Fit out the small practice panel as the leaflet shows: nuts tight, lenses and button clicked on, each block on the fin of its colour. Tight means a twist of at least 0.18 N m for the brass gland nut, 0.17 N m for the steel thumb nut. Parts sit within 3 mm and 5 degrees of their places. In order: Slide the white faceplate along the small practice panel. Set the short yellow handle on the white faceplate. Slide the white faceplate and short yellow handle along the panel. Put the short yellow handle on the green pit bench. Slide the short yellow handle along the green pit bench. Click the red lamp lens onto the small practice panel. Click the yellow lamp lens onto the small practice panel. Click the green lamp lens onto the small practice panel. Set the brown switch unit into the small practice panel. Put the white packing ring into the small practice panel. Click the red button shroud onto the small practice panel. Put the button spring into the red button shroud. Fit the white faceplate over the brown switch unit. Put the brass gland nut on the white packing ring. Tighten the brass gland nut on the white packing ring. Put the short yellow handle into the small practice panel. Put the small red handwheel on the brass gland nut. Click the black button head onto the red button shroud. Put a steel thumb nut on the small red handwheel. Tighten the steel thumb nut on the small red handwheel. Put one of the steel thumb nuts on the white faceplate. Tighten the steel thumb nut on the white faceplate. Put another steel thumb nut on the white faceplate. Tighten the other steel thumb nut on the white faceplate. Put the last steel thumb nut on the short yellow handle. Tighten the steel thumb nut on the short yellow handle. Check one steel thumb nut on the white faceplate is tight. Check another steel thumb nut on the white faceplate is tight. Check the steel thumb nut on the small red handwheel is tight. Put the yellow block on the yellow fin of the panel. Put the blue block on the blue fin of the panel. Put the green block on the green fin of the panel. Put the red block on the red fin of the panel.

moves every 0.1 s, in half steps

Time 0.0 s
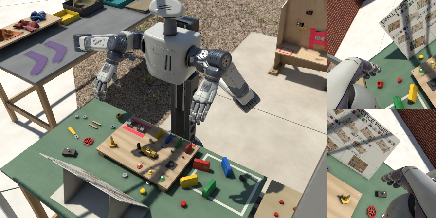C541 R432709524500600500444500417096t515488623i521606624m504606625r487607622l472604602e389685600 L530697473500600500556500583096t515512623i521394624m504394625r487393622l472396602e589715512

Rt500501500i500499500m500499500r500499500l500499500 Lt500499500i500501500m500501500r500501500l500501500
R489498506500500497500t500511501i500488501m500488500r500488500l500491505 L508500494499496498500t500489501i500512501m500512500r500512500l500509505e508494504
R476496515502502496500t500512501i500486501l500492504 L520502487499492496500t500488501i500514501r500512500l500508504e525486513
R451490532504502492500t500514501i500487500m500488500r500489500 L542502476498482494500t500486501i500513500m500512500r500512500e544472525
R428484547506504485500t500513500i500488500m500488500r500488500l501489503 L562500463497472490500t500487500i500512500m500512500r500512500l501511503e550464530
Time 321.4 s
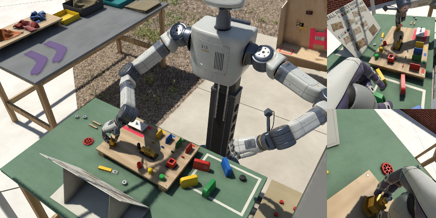C541 R427774507500600500404500526015t505532622i525563625m505562624r490541557l479540552e448725584 L568727450495587549599500511014t515474625i515433626m507457574r490460566l479461559e659692476

R502498496500500500500
Rt514517495i497492497m500492497
Rt503504499i499498499m500498499
Rt500499500i500502500m500501500
Rt500496500i500503500m499503500
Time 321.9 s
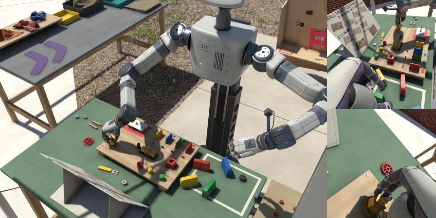C541 R427774507499600501404499526018t504531622i525565625m506563625r490542556l478541552e448725584 L568727450495587549599500511014t515474625i515433626m507457574r490460566l479461559e660692476

Rt502493500i500506500m499506500r500499501l500499501
Rt507485501i500513500m500514500r500500503
Rt509488502i499511501r500499504l501498505
Rt507493501i499505500m501507500r500499507l500500504
Rt504499501i499500500m501501500l500500503
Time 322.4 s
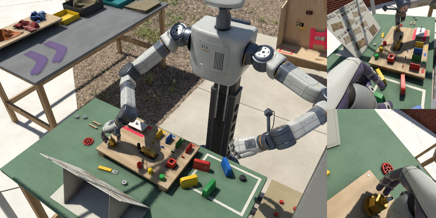C541 R427773507500600500404500526046t512516624i524578625m506577625r490540561l478539556e448725583 L568727450495587549599500511014t515474625i515433626m507457574r490460566l479461559e660692476

Rt502501500r500500504l500500502
R500496500
R500486500t501500500r500500502l501500502
R500472500r500500501e490484500
R500454500
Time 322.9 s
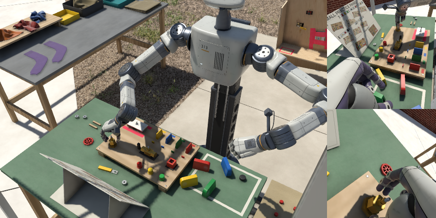C541 R427771507500600500404500526045t514517624i524577625m506577625r490540566l479540558e447723583 L568727450495587549599500511014t515474625i515433626m507457574r490460566l479461559e660692476

R501446502l500500501
R500454500
R500470500l500499501
R500488500
hold
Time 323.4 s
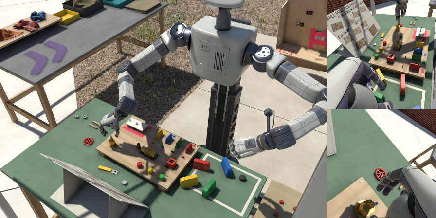C541 R427762507500600500404500526045t514517624i524577625m506577625r490540566l478539560e445720583 L568727450495587549599500511014t515474625i515433626m507457574r490460566l479461559e660692476

hold
R498502491500490500500t501505500i500495500m500495500
R498506481500478500500
R496510468500458500500t501502500i499499500m500499500
R495516456500444500500t501511498i499496499m500496499r500500498l501501498
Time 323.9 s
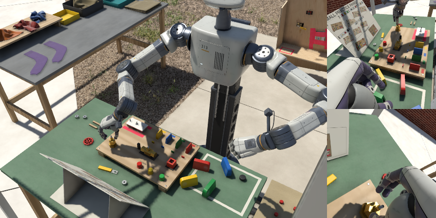C541 R426763502500600501400500507037t515521624i524573625m506573625r490540566l478539560e445720583 L568727450495587549599500511014t515474625i515433626m507457574r490460566l479461559e660692476

R493518450500434500500t500503500i500498500m500498500r500501500l501500500
R494520449499432498500t500511498i500494499m500494499r500501498l500500498e490486513
R496522448497430500500t499495501i500501501m500501501r500500501l500500501
R496522448497432500500
R496524448498430501500
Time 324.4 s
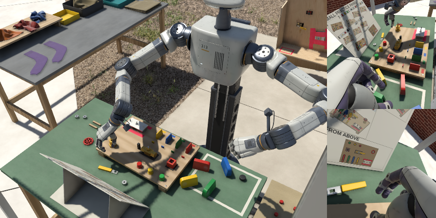C541 R425768490500600501413500451033t515523624i523571626m506571625r490540566l479539559e443717585 L568727450495587549599500511014t515474625i515433626m507457574r490460566l479461559e660692476

R494522446498430501500
R497526447497432500500
R497530447499434498500
R497538450499438498500
R496542455497446500500
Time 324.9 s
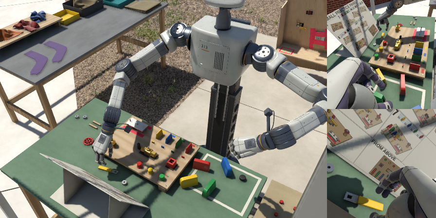C541 R424776477500600501452501412035t515522624i523571626m506572625r490540566l479539560e444717581 L568727450495587549599500511014t515474625i515433626m507457574r490460566l479461559e660692476

R497542472498464501500e512502476
R498534487
R500518497498496501500
hold
hold
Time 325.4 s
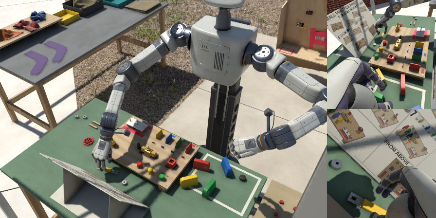C541 R423781475499600500462500407035t515522624i523571626m506572625r490540566l479539560e446717577 L568727450495587549599500511014t515474625i515433626m507457574r490460566l479461559e660692476

hold
hold
R498512501502494499500t501503500i500498500m500498500
R497522502500488497500t501512498i500494499m500494498r500500498l500500499
R498534501t501504499i500497499m500498499r499500500l501500500
R498534501t501513497i500493498m500493498r500500498l500500498
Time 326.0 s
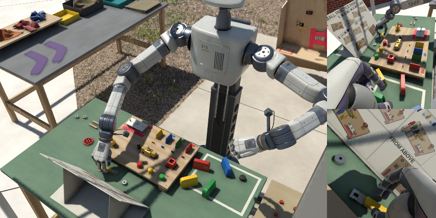C541 R423786475501600500467500406023t516529623i523567625m506568624r490540565l479539559e447719576 L568727450495587549599500511014t515474625i515433626m507457574r490460566l479461559e660692476

R501530502t500501500i500499500m500499500r500500501l500500501
R500520500t500508498i500495499m500496499r500500498l500500498
Rt499492502i500503501m500503501r500500501l500500501
R500504500t499491502i500503501r500500501
Rt499490503i500505502m500503502
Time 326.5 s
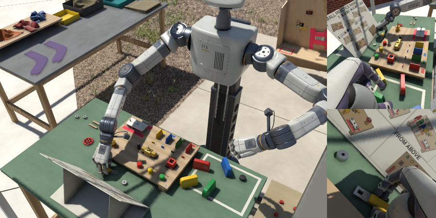C541 R423789475501600500467500406023t515528624i523566625m506567625r490540566l478539559e449720575 L568727450495587549599500511014t515474625i515433626m507457574r490460566l479461559e660692476

Rm500501501
Rt500494501i501503500
Rt500505500i500494500m500495500
Rt500506500i500494500
Ri500494500m500495500
Rt500507500i500493500m500494500
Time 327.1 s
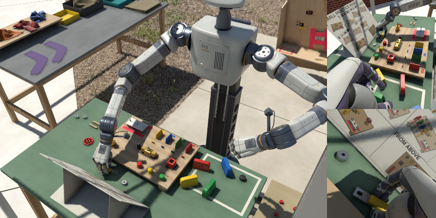C541 R423789475501600500467500406019t515528625i524563626m506563625r490540566l478539559e448720575 L568727450495587549599500511014t515474625i515433626m507457574r490460566l479461559e660692476

Rt500508499i500494500m500495500
Rt500508499i500493500m500494500
R499504498i500497499m500498499
R499500498t501512497i499496498m500497498r500500499l501500499
R500488500t501517495i498495497m499496497r500500497l501500497
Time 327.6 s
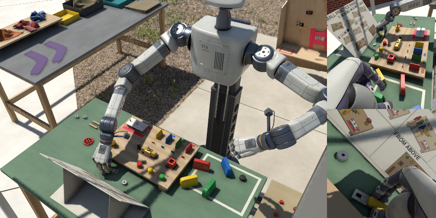C541 R423789475501600500467500406014t514530626i524558626m507560626r490540566l478539559e448720575 L568727450495587549599500511014t515474625i515433626m507457574r490460566l479461559e660692476

R500474500t502516495i498494497m499494497
R499460498i499493497r500500497l501500497
R502452499i499492498r500500497l501501498
R500460500l501501498
R500478500r500500497l500500498
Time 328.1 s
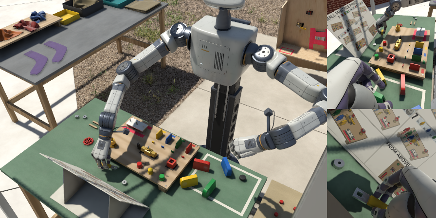C541 R423780475500600500467500406013t515531625i524559626m506560626r490540561l479540555e446717577 L568727450495587549599500511014t515474625i515433626m507457574r490460566l479461559e660692476

hold
Rr500501497l500500498
hold
R501496502
R509486506500502500500r500501498l500501499
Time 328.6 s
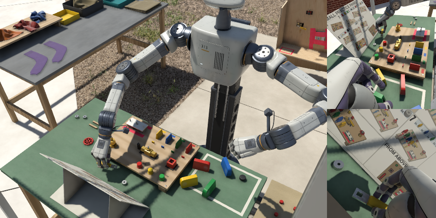C541 R423779475501600500467500406013t515531625i524559626m506560626r490541558l479540552e446717577 L568727450495587549599500511014t515474625i515433626m507457574r490460566l479461559e660692476

R524474512500504500500
R553460527500510500500e480488543
R578452544499514498500r499502499l500501499
R596448553497518500500
R602452555499518498500
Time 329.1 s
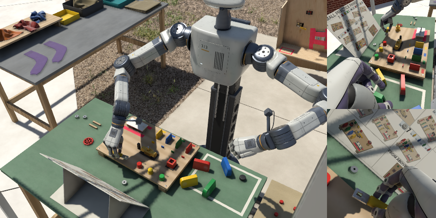C541 R440768484500600498457499410013t515531625i524559626m506560626r490543556l478542551e441715588 L568727450495587549599500511014t515474625i515433626m507457574r490460566l479461559e660692476

R603456553499520498500
R602460551498520497500
R596470550499518498500e501508514
R584480544499516498500e504508505
R557498529500512497500
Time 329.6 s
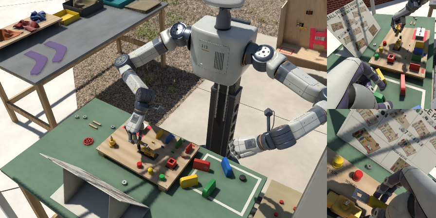C541 R463761496501600495444497418013t515531625i524559626m506560626r490543556l478542551e441717594 L568727450495587549599500511014t515474625i515433626m507457574r490460566l479461559e660692476

R532514516
R512516506502502499500
hold
hold
hold
R497500500500500503500
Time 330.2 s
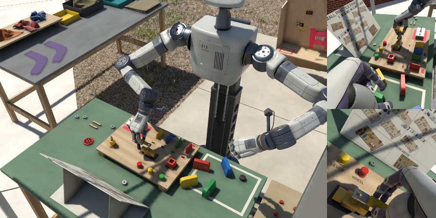C541 R466763497502600496442498419013t515531625i524559626m506560626r490543556l478542551e442719594 L568727450495587549599500511014t515474625i515433626m507457574r490460566l479461559e660692476

R494500499500502503500
R496502501
R497504500
R498510501498500501500t502513496i498491497
R500512500
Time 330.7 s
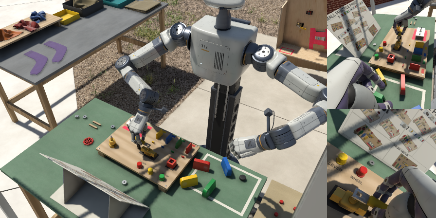C541 R465764497500600496441497419013t515531625i524559626m506560626r490543556l478542551e442720594 L568727450495587549599500511014t515474625i515433626m507457574r490460566l479461559e660692476

R501514502
R500514500
R498514501
R498512501
R498512501
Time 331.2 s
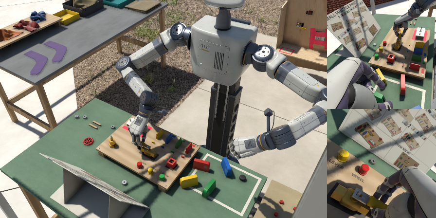C541 R465767497500600495441496419013t515531625i523559626m506560625r490543556l478542551e443721595 L568727450495587549599500511014t515474625i515433626m507457574r490460566l479461559e660692476

R500512500
R500508500
hold
hold
R499500496504494505500
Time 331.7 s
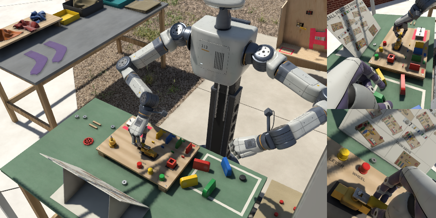C541 R465768497500600495442496419013t515531625i523559626m506560625r490543556l478542551e443722595 L568727450495587549599500511014t515474625i515433626m507457574r490460566l479461559e660692476

R500500493504492509500
R501500494503498508500
R503500500502506503500
R505500504501510502500
R505500504500510500500
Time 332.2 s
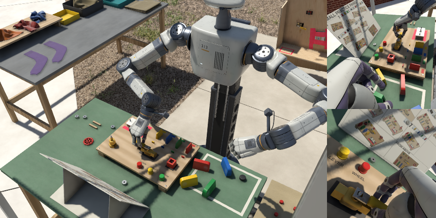C541 R465768497496600498441496420013t515531625i523558626m506560625r490543556l478542551e444722593 L568727450495587549599500511014t515474625i515433626m507457574r490460566l479461559e660692476

R501500502500500500500
R497498500500490500500
R494498499
R496500501500496500500
R497500502500504500500
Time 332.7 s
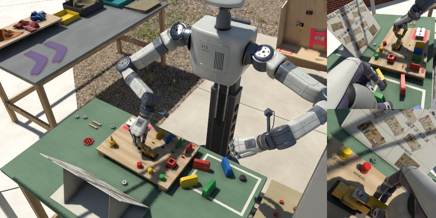C541 R465768497496600498444496417013t515531625i523559626m506559625r490543556l478542551e444722593 L568727450495587549599500511014t515474625i515433626m507457574r490460566l479461559e660692476

R498498504500512500500t500514496i499492497
R497498502
R496498498500502500500
R495500496500492500500
R496500495500488500500
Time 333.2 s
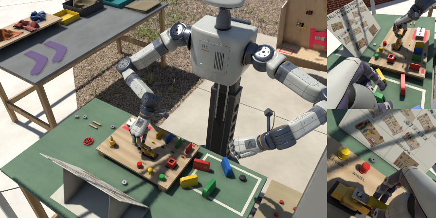C541 R465768496496600498442496418013t515531625i524558626m506559625r490543556l478542551e444722593 L568727450495587549599500511014t515474625i515433626m507457574r490460566l479461559e660692476

R497500500498494501500
R500500503498504501500e498496497
hold
hold
hold
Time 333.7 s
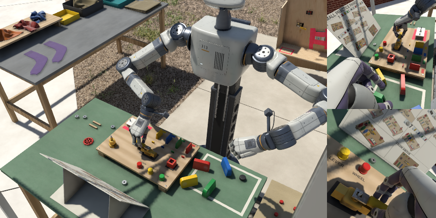C541 R465768497496600497442495419013t515531625i524558626m506559625r490543556l478542551e443721593 L568727450495587549599500511014t515474625i515433626m507457574r490460566l479461559e660692476

R496500498502498499500
R495502496500498497500
R498502497500504497500
R503502500499512498500
R504502502500508500500
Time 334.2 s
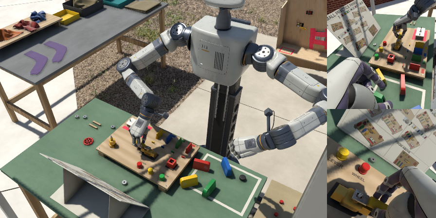C541 R465769496497600497439496421013t514531625i524558625m506560625r490543556l478542551e444722592 L568727450495587549599500511014t515474625i515433626m507457574r490460566l479461559e660692476

R502502503500500500500
R501500502500490500500
R500500503500488500500
R498500504500496500500
R496500505500506500500
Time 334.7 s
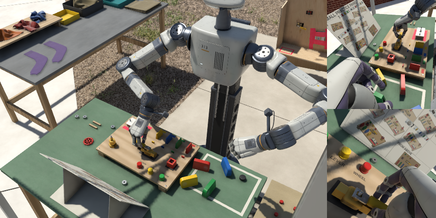C541 R465769497497600497442496418013t515531625i524558626m506559625r490543556l478542551e443721593 L568727450495587549599500511014t515474625i515433626m507457574r490460566l479461559e660692476

R496500505500512500500
R495500504500510500500
R493500498500500500500
R491498494500490500500
R492498493500490500500
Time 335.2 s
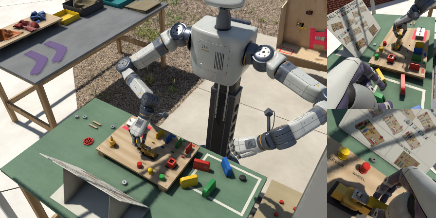C541 R464769496498600497442496419013t515530625i524558626m506559625r490543556l478542551e444722593 L568727450495587549599500511014t515474625i515433626m507457574r490460566l479461559e660692476

R496500495
R497500500500502500500
R501500504500506500500
hold
hold
